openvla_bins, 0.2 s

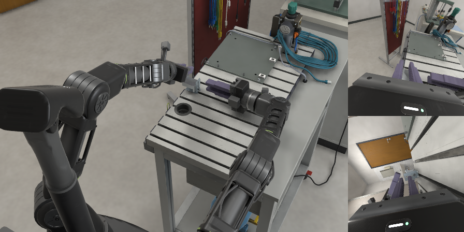R 127 -106 1542, -79 -33 52, 14 72 68, 15. L 45 -167 1562, 44 -14 89, 86 35 -37, 19. Camera 1126, -4 -67 -74

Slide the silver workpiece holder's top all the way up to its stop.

128 128 128 135 131 124 36 128 128 129 128 128 128 44
